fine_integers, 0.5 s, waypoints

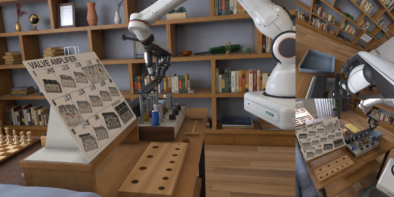R 502 -399 991, 1 0 -100, -71 -70 0, 14, tips 22 49 176, 34 88 178, 8 80 176, -14 61 79, -31 59 72. Base. Camera 700 1027 1178, -10 -97 -20, -99 12 -6
50230,-39885,99096,28957,-12142,131,1419,2221,4857,17602,3386,8764,17805,773,8047,17576,-1437,6134,7931,-3100,5922,7188,0,0,0

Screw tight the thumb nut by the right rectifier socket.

50325,-40236,99111,23773,-20564,47,0,3041,7615,16564,3021,6765,17104,778,7668,17407,-1495,6120,7959,-3022,5889,7242,-9,-13,-6
